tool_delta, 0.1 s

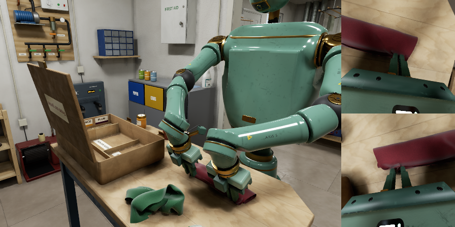R 75 416 663, 30 91 28, 68 0 -74, 16. L 188 417 540, 30 91 28, 68 0 -74, 5. Base. Camera 438, 0 30 95, 100 -1 0

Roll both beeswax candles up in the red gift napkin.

R492500497500497500500 L491500498500496500510 B500500500
